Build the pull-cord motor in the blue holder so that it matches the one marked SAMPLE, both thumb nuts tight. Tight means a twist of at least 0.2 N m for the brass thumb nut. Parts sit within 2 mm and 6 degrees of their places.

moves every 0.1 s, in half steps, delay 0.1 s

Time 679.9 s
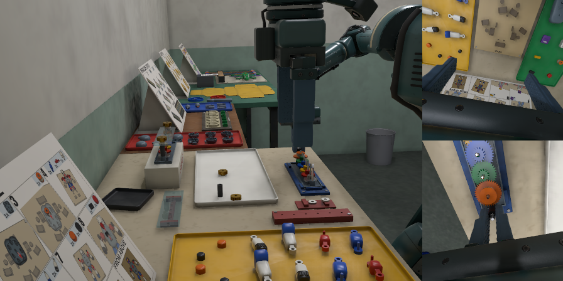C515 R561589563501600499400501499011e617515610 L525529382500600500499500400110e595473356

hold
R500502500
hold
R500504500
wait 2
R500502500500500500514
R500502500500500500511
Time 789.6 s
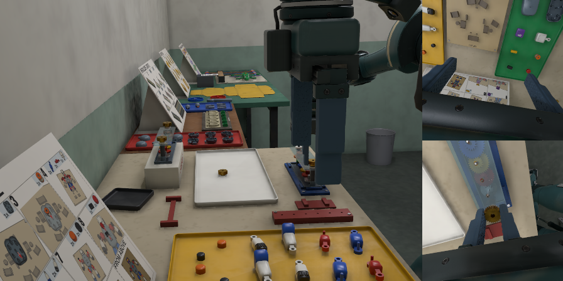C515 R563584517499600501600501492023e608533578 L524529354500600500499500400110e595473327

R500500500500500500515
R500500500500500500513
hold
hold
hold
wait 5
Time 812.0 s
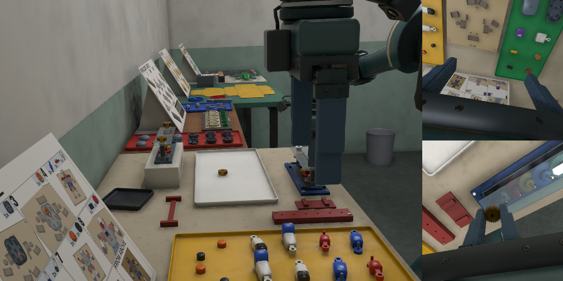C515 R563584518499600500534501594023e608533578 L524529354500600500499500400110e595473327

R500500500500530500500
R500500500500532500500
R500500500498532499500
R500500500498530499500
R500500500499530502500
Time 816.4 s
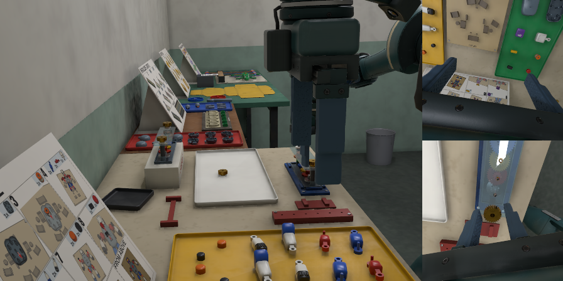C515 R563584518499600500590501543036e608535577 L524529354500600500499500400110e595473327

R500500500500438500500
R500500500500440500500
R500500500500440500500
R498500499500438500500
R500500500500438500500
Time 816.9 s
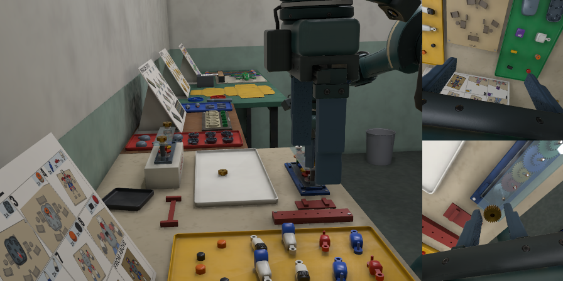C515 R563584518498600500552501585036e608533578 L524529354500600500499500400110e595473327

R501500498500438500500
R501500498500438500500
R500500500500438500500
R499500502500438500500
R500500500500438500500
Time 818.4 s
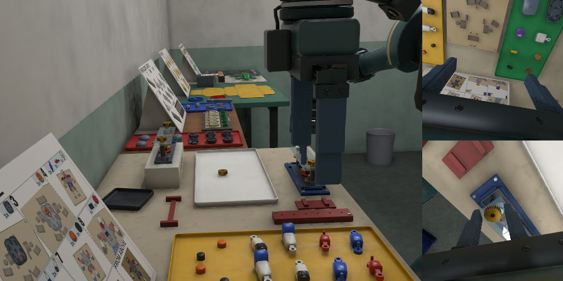C515 R562584519500600499407500536036e608531578 L524529354500600500499500400110e595473327

R500500500500470500500
hold
hold
hold
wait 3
R500500500500500500492
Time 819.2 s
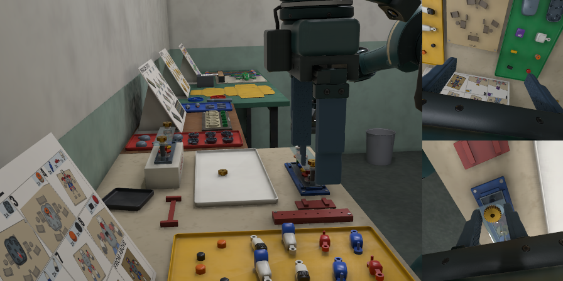C515 R562584519500600499401500512036e608530578 L524529354500600500499500400110e595473327

hold
R500500500500500500492
hold
R500500500500500500492
hold
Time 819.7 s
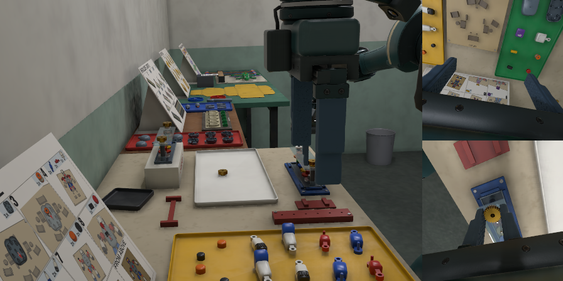C515 R562584519500600499401500512024e608530578 L524529354500600500499500400110e595473327

hold
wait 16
R500500500500510500500
R500500500500540500500
R500500500500566500500
R500500500500578500500
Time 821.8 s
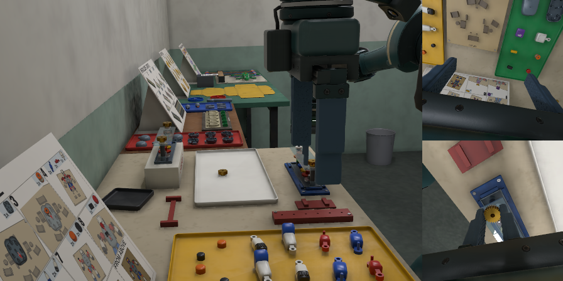C515 R562584519500600499405500531023e608531578 L524529354500600500499500400110e595473327

R500500500500580500500
R500500500500580500500
R500500500499580502500
R500500500499580502500
R500500500500578500500
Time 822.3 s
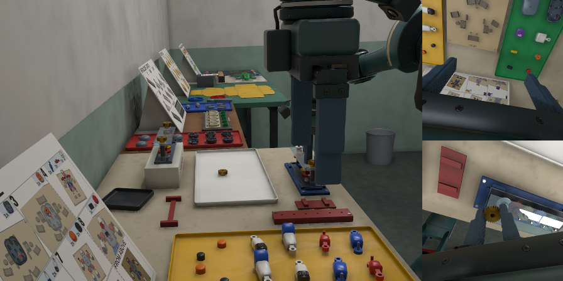C515 R563584519499600499452500588023e608532578 L524529354500600500499500400110e595473327

R500500500500578500500
R500500500500580500500
R500500500500580500500
R500500500500580500500
R500500500499580502500
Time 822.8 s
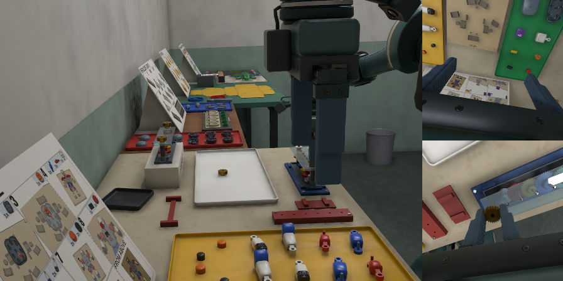C515 R563584518499600500531500595023e608534577 L524529354500600500499500400110e595473327

R500500500499580502500
R500500500498580499500
R500500500498580499500
R500500500500580500500
R500500500499580502500
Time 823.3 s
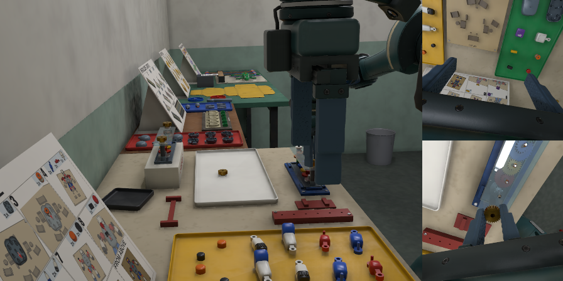C515 R563584518499600501584501555023e608535577 L524529354500600500499500400110e595473327

R500500500499580502500
R500500500500580500500
R500500500498570499500
R500500500500540500500
hold
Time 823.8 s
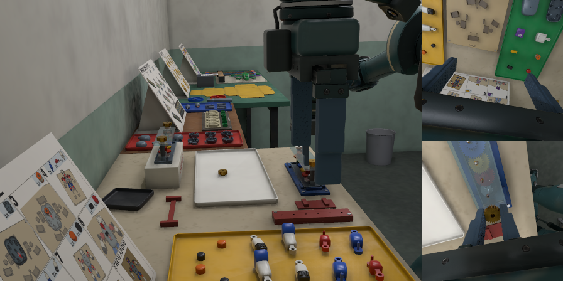C515 R563584517499600501599501490023e609537577 L524529354500600500499500400110e595473327

hold
R500500500500500500514
hold
hold
hold
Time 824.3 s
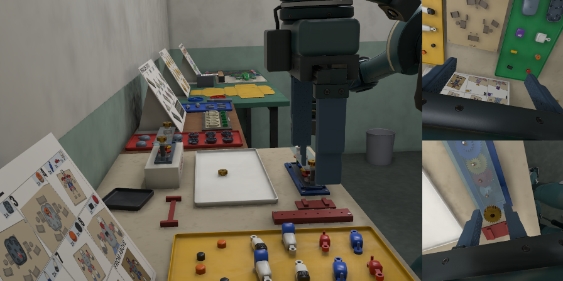C515 R563584517499600501599501488037e609538576 L524529354500600500499500400110e595473327

hold
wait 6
R500500500500492500500
R500500500500470500500
R500500500500448500500
R500500500500438500500
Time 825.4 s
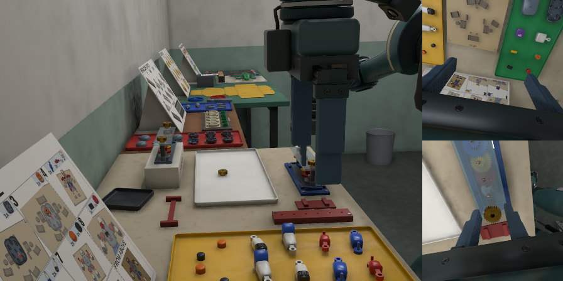C515 R563585517499600501600501503037e609537577 L524529354500600500499500400110e595473327

R500500500500438500500
R500500500500438500500
R500500500500438500500
R500500500502438501500
R498500499502438501500
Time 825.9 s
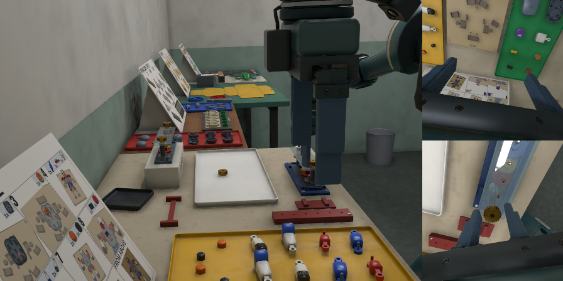C515 R563585518498600501582501558037e609535577 L524529354500600500499500400110e595473327

R498500499500440500500
R500500500500440500500
R502500501500438500500
R500500500500438500500
R500500500500438500500
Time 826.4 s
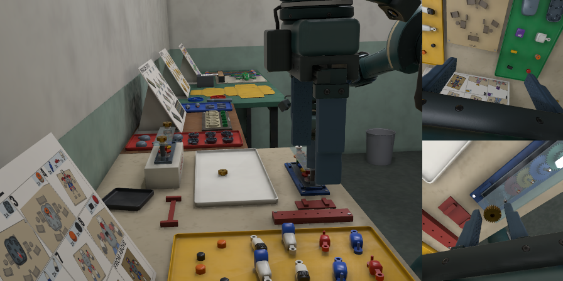C515 R563585518498600500537501593037e608534578 L524529354500600500499500400110e595473327

R500500500500438500500
R500500500500438500500
R500500500500438500500
R500500500502438501500
R500500500502440501500
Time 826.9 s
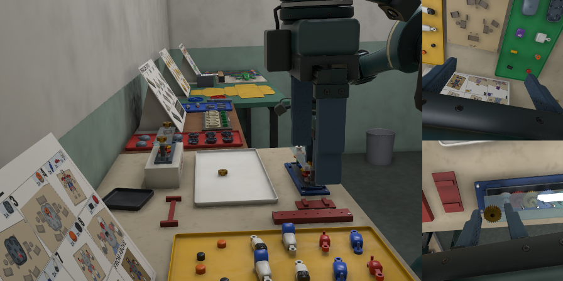C515 R563585519498600499479501598037e608532578 L524529354500600500499500400110e595473327

R498500499500440500500
R500500500500438500500
R500500500500438500500
R500500500500438500500
R500500500500438500500
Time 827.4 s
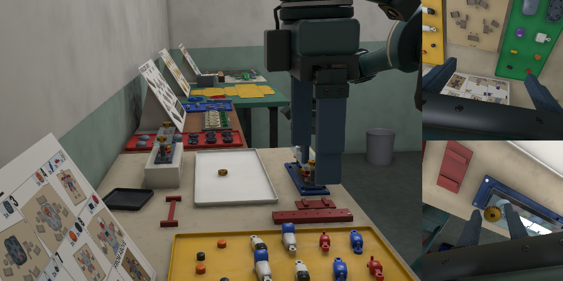C515 R562585519499600499429500570037e608531578 L524529354500600500499500400110e595473327

R500500500500438500500
R500500500500438500500
R500500500501438498500
R500500500501446498500
R500500500500470500500
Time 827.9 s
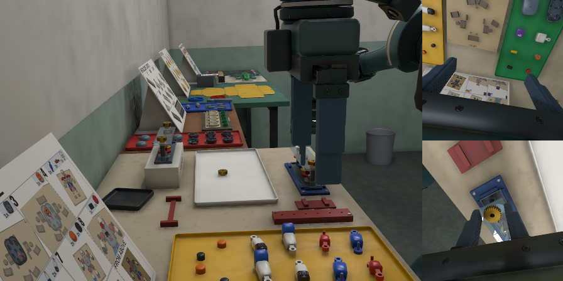C515 R562585519500600499402500520037e608531578 L524529354500600500499500400110e595473327

hold
hold
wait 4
R501500498500500500492
hold
R500500500500500500492
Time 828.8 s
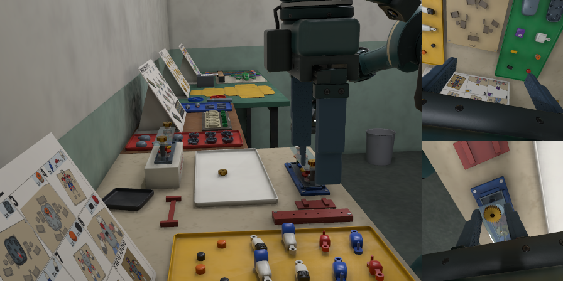C515 R562585519500600499401500512032e608531578 L524529354500600500499500400110e595473327

hold
R500500500500500500492
hold
hold
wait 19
R500500500500510500500
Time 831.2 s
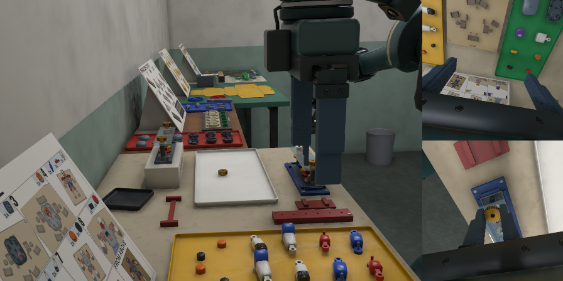C515 R562585519500600499401500512023e608531578 L524529354500600500499500400110e595473327

R500500500500540500500
R500500500500566500500
R500500500500578500500
R500500500500580500500
R500500500500580500500
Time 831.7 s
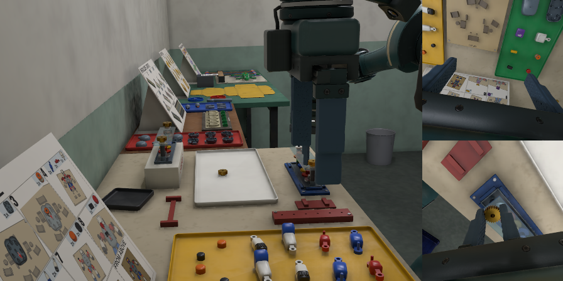C515 R562585519499600499414500552023e608531578 L524529354500600500499500400110e595473327

R500500500500580500500
R500500500500580500500
R500500500500580500500
R500500500499580502500
R500500500499580502500
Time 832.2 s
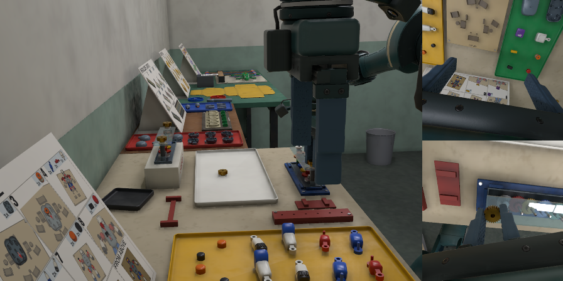C515 R563585519498600500480500598023e608533578 L524529354500600500499500400110e595473327

R500500500498580499500
R500500500498580499500
R500500500500580500500
R500500500500580500500
R500500500500574500500
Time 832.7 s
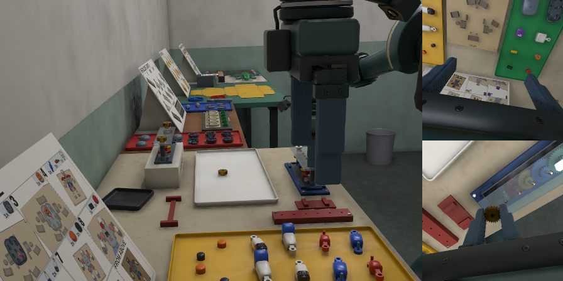C515 R563585518498600500545501589023e608535577 L524529354500600500499500400110e595473327

R499500502500554500500
R500500500500536500500
R500500500500528500500
R500500500500528500500
R500500500500528500500
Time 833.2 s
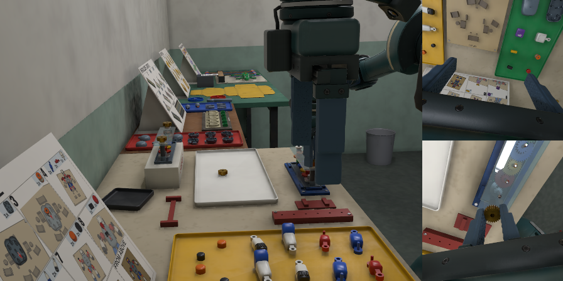C515 R563585518498600501580501560023e608536577 L524529354500600500499500400110e595473327

R500500500500526500500
R500500500500526500500
R500500500500528500500
R500500500500528500500
R500500500500528500500
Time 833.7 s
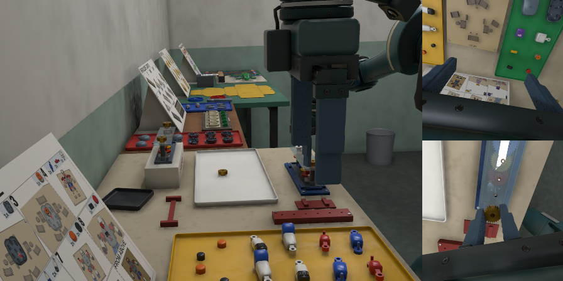C515 R563585518498600501593501538023e608537576 L524529354500600500499500400110e595473327

R500500500498528499500
R500500500498526499500
R500500500500526500500
R500500500500526500500
R500500500500526500500
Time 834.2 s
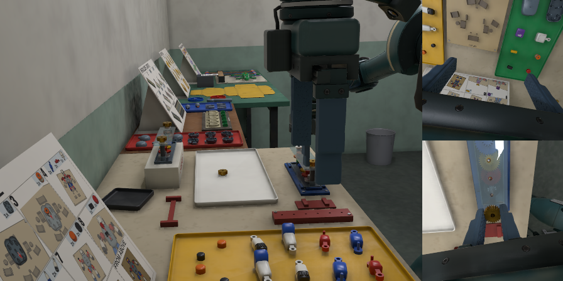C515 R563585517499600501599501514023e609538576 L524529354500600500499500400110e595473327

R500500500500526500500
R500500500500528500500
R500500500500526500500
hold
hold
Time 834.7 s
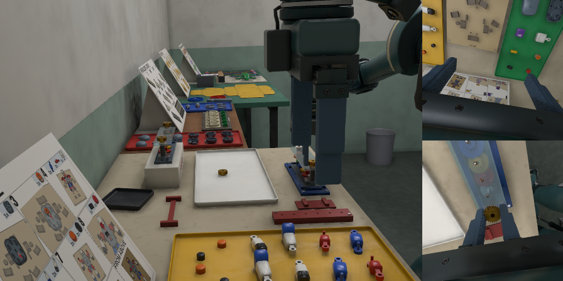C515 R563585517499600501599501490023e609539576 L524529354500600500499500400110e595473327

R500500500500500500515
R500500500500500500514
hold
hold
hold
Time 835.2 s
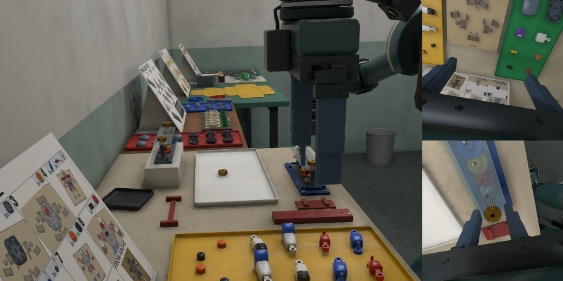C515 R563585517499600501599501488037e609539576 L524529354500600500499500400110e595473327

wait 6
R500500500500492500500
R500500500500470500500
R500500500500448500500
R500500500500438500500
R500500500500438500500
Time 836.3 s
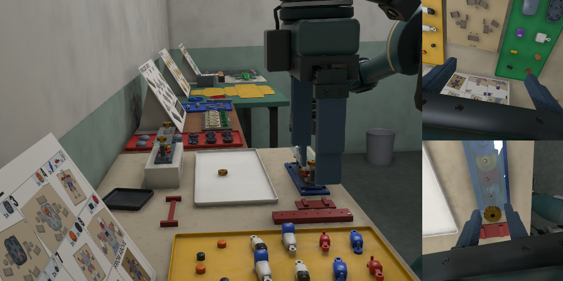C515 R563585517499600501599501515037e609538576 L524529354500600500499500400110e595473327

R500500500500438500500
R500500500500438500500
R500500500502438501500
R500500500502440501500
R500500500500440500500
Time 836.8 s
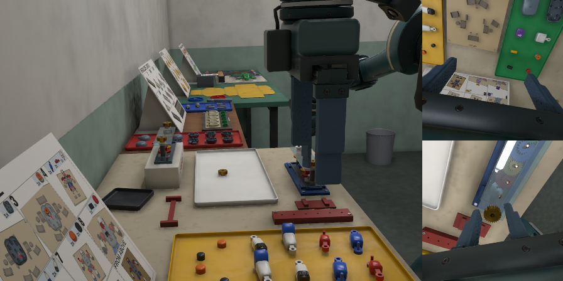C515 R563585518498600501574501567037e608536577 L524529354500600500499500400110e595473327

R501500498500438500500
R501500498500438500500
R500500500500438500500
R499500502500438500500
R499500502500438500500
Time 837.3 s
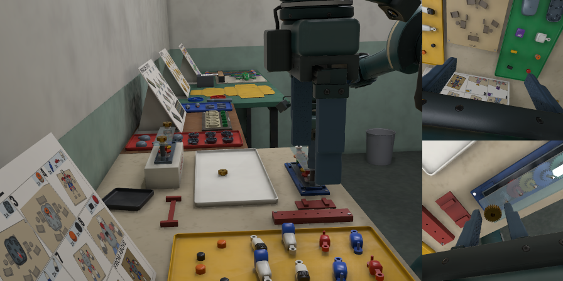C515 R563585518498600500525500597037e608535577 L524529354500600500499500400110e595473327

R500500500500438500500
R500500500500440500500
R500500500500440500500
R500500500502438501500
R500500500502438501500
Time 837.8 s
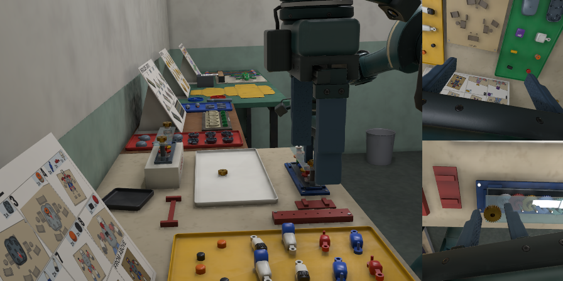C515 R563585519498600499468500595037e608533578 L524529354500600500499500400110e595473327

R501500498500438500500
R501500498500438500500
R500500500500438500500
R498500499500438500500
R498500499500438500500
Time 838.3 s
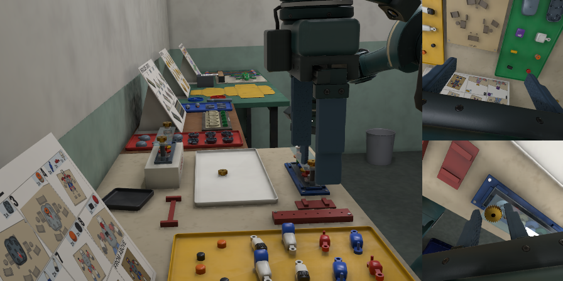C515 R562585519498600499421499561037e608532578 L524529354500600500499500400110e595473327

R500500500500438500500
R499500502500440500500
R500500500500446500500
R500500500501470498500
R502500501500490500500
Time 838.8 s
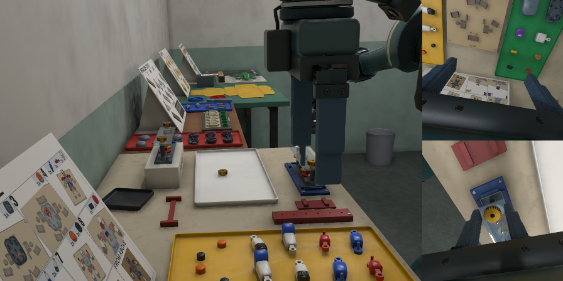C515 R562585519499600498401499513037e608531578 L524529354500600500499500400110e595473327

hold
R500500500
hold
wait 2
R501500498500500500492
hold
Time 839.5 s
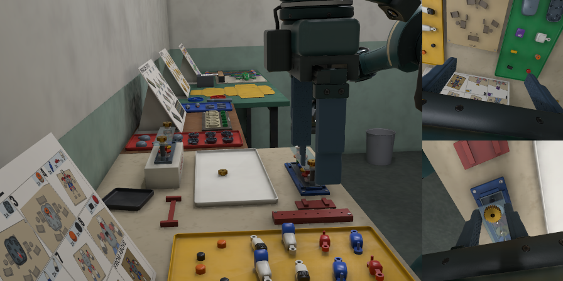C515 R562585519499600498401499511037e608530578 L524529354500600500499500400110e595473327

R500500500500500500492
R500500500500500500492
R500500500500500500492
hold
hold
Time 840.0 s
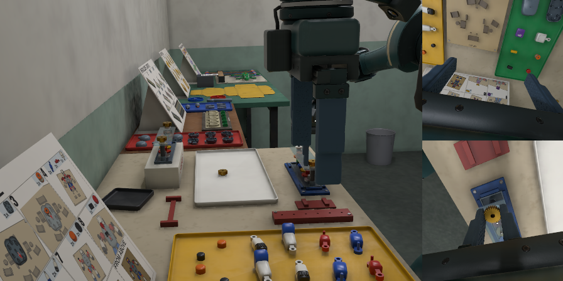C515 R562585519499600498401499511023e608531578 L524529354500600500499500400110e595473327

R500500500500500500492
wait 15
R500500500500510500500
R500500500500540500500
R500500500500568500500
R500500500500574500500
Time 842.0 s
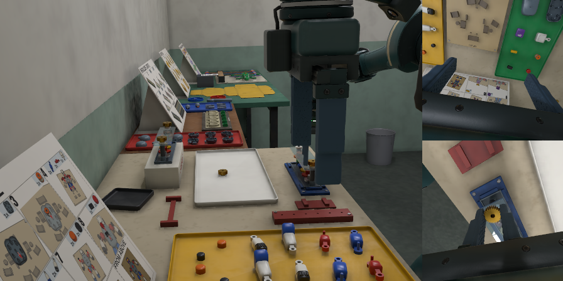C515 R562585519499600498405499530024e608531578 L524529354500600500499500400110e595473327

R500500500500554500500
R499500502500536500500
R499500502500530500500
R500500500500528500500
R500500500500526500500
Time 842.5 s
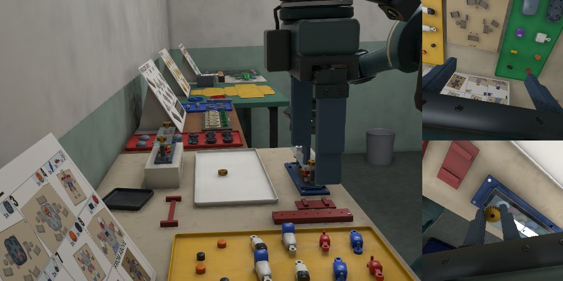C515 R562585519498600499425500567023e608532578 L524529354500600500499500400110e595473327

R500500500500526500500
R500500500500528500500
R500500500500528500500
R502500501500534500500
R500500500500552500500
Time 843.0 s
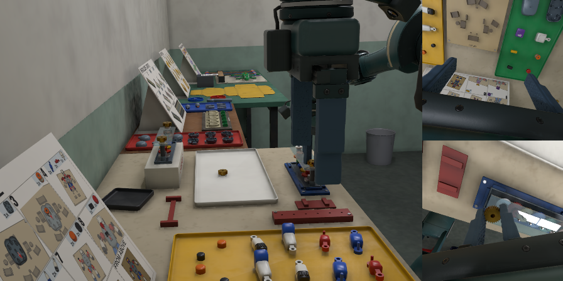C515 R562585519498600499445500583023e608533578 L524529354500600500499500400110e595473327

R500500500500570500500
R500500500500574500500
R500500500500556500500
R500500500500536500500
R500500500500528500500
